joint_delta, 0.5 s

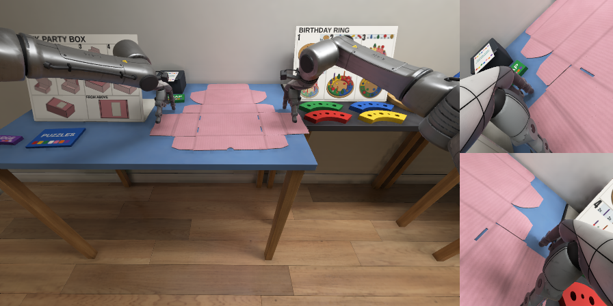R joints 82 50 -65 61 -105 69 -151, 798 -224 831, -10 0 -99, 99 1 -10, 73, tips 9 -10 133, 16 112 134, 7 47 80, -11 43 72. L joints 104 55 -111 86 92 -42 46, 793 236 830, -11 1 -99, -98 16 11, 74, tips 9 10 133, 16 -112 134, 7 -47 81, -11 -43 72. Torso joints 500. Base. Head 0 41. Camera 141 0 1206, 75 0 -66, 0 -100 0

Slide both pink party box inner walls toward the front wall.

R495503498514496497512500t500501500i500500500m500500500r500501500 L498500497511487505516499t500500500i500501501m500500501r500500500 B500500500
